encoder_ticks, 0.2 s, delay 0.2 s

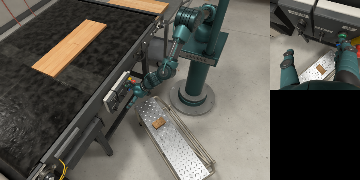R joints -85 60 83 37 14 138, 282 699 747, 61 22 -76, 34 -94 0, 126, tips 0 -76 144, 35 74 146, 12 74 147, -12 74 147, -35 74 147. Camera -155 1236 1715, 36 -49 -79, -87 -48 -10
1086,2725,2990,2468,2211,3614,126,0,-76,144,35,74,146,12,74,147,-12,74,147,-35,74,147

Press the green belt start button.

1095,2727,2986,2464,2210,3608,126,0,-77,144,35,75,146,12,74,147,-12,74,147,-35,73,147
